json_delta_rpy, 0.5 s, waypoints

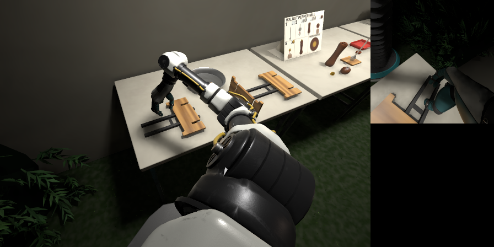R 417 -456 156, -7 -10 -99, 38 92 -12, 38, tips 15 20 124, 23 74 125, 6 73 125, -10 40 66, -21 40 59. Base. Head -55 50. Camera 35 -69 702, 37 -52 -77, -82 -57 0

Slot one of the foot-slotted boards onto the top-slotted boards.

{"arm": {"position": {"x": 7.5, "y": -34.8, "z": -16.4}, "rotation": {"roll": -13.7, "pitch": 5.3, "yaw": -5.0}, "grip": 0.14, "thumb": {"thumb_x": 1.2, "thumb_y": 20.5, "thumb_z": -4.4}, "index": {"index_x": -1.2, "index_y": -11.6, "index_z": -2.2}, "middle": {"middle_x": 0.0, "middle_y": -10.7, "middle_z": -3.4}, "ring": {"ring_x": 0.0, "ring_y": 0.0, "ring_z": -2.3}, "little": {"little_x": 0.0, "little_y": 0.0, "little_z": -2.2}}, "base": {"forward": 0.0, "left": 0.2, "turn_left": 0.0}}
